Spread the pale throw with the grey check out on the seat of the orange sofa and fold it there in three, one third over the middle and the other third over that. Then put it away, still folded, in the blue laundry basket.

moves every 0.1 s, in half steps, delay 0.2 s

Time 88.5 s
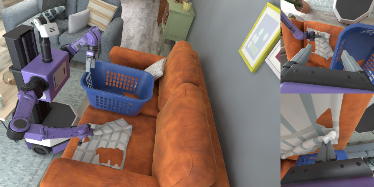C540 R460788453509579561401502512004e381713390 L448686504497595469510531595094e430664598

hold
hold
hold
R497500499500500500540
R497500499500500500540
R498500501500500500526
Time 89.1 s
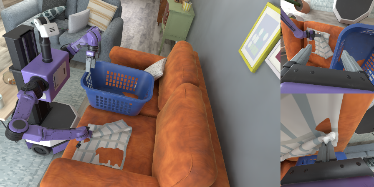C540 R458790451509579561401502512004e379714389 L448686504497595469510531595094e430664598

hold
hold
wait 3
R499498498
R498484494
R502466489
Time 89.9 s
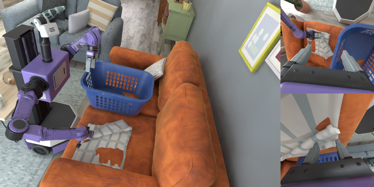C540 R458790451508579561401502512052e379714389 L448686504497595469510531595094e430664598

R516442495497500499500
R532430505494498502500
R556434530489498502500
R574448552485498503500
R585462568484498501500
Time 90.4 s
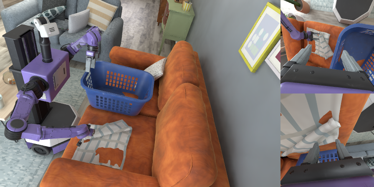C540 R461781450508580560401502512052e379712389 L448686504497595469510531595094e430664598

R590470572484498501500e633462564
R590480572484498501500e626472573
R589490571484498501500
R586502570487500502500
R585510568488500500500
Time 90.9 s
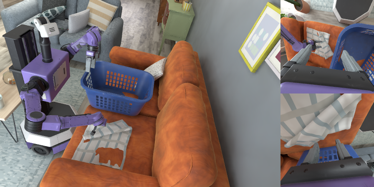C540 R480772463505586550400501509052e402703399 L448686504497595469510531595094e430664598

R582520563490500499500
R581524562491498497500
R579528558491500497500
R575528556492500498500
R562526548493500497500
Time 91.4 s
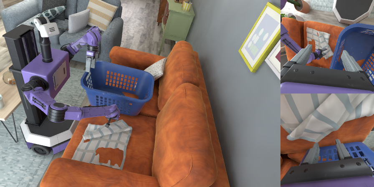C540 R500774478503591542400500508052e423701418 L448686504497595469510531595094e431664598

R544520538494500499500
R524512522
R508506509
hold
hold
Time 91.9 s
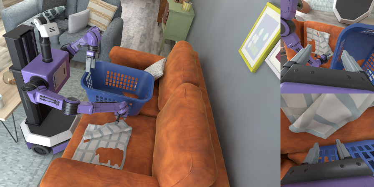C540 R513779488503593537400500507052e434706436 L448687504497595469510531595094e431664598

hold
hold
hold
R498512504499500498500
R502526511497500499500
R504546521493500500500
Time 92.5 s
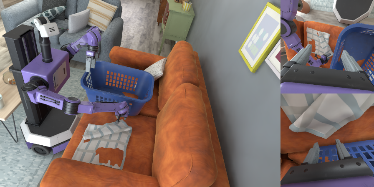C540 R513779488504593537400501508052e434706436 L448686504497595469510531595094e431664598

R506556527491500501500
R505562526491500501500
R503558519493500500500
R499550513494500499500
R497538507
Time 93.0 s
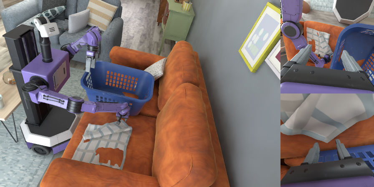C540 R515790493503595532400500507052e437711444 L448686504497595469510531595094e431664598

R496522501
hold
hold
hold
hold
R494500499500500500492
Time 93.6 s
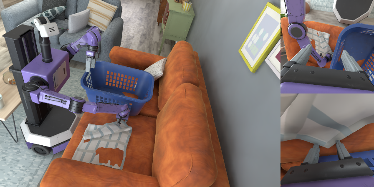C540 R516796494503595531400501507052e438716448 L448686504497595469510531595094e431664598

hold
R493502500500500500492
hold
R493500500499500498492
hold
